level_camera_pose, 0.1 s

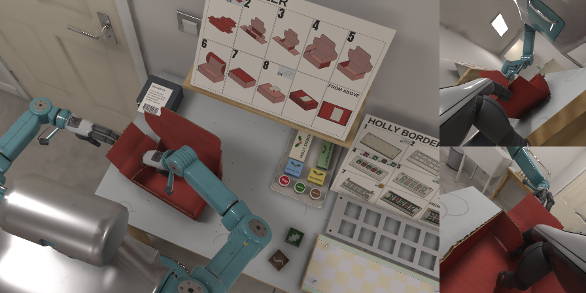R -197 1404 506, 0 100 0, -85 0 52, 42, tips 16 22 124, 21 78 125, 4 79 125. L -361 1369 586, 65 73 -21, -69 68 23, 96, tips 15 13 123, 21 -106 124, 4 -106 125. Base. Camera 2281, 0 92 39, 100 0 0
R451851376500600500415500552042t500500500i500500500m500500500 L410842396565573479431568523096t500500500i500500500m500500500 B500500500

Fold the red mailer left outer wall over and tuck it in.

R453853376501600500415501552040t500498500i500497500m500499500 L411841397564573477431568525096m500499500
